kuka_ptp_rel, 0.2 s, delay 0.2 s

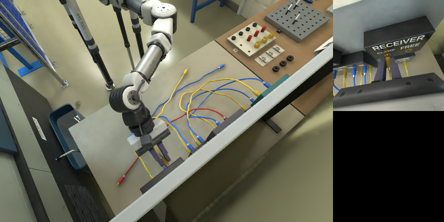R joints -15 95 86 71 125 73 -62, 979 -212 211, 70 3 -71, 3 -100 0, 13. Torso joints 675. Base. Camera 1066 -259 769, -35 24 -90, 58 82 -1

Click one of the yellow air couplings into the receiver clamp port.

PTP_REL {A1 0.63, A2 -0.10, A3 0.02, A4 -1.56, A5 -0.13, A6 -0.54, A7 0.82}
GRIP(0.0)
SET_base({forward -0.4, left 0.0, turn_left 0.00})
